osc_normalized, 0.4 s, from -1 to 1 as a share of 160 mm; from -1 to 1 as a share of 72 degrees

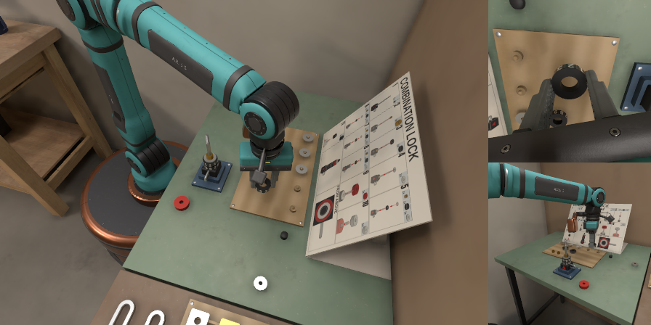R 477 -381 99, 0 0 -100, -100 5 0, 37. Camera 406 -769 655, 4 63 -78, 100 -6 0

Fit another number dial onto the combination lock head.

[-0.174, 0.138, 0.284, 0.000, 0.000, -0.217, 0.44]
